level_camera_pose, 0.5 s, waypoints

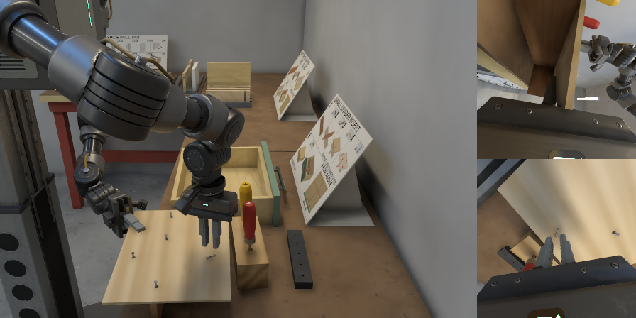R -61 534 720, 0 100 0, -95 0 32, 15. L -246 581 826, 67 0 -74, 0 -100 0, 5. Base. Camera 1469, 0 42 91, 100 0 0
R485633430500600500405500532015 L439645457567500426500400500005 B500500500

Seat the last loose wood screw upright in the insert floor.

R482632428502600498425500433015 L439645457567500426500400500000
